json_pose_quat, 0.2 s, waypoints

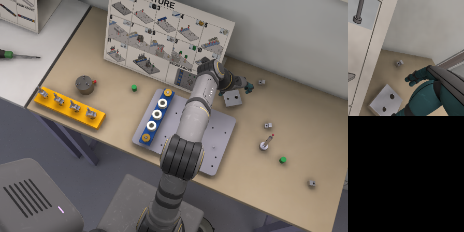R 568 -21 65, 0 1 -100, 61 -79 -1, 78, tips 13 -6 104, 18 85 105, 4 85 105. Base. Camera 9 -63 1126, 34 16 -93, 44 -90 1
{"arm": {"position": [0.568, -0.021, 0.065], "rotation": [0.004, -0.947, -0.321, 0.001], "gripper": 0.078, "thumb": [0.013, -0.006, 0.104], "index": [0.018, 0.085, 0.105], "middle": [0.004, 0.085, 0.105]}, "base": [0.000, 0.000, 0.000]}

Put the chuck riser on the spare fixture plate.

{"arm": {"position": [0.571, -0.024, 0.042], "rotation": [0.003, -0.946, -0.323, -0.002]}}
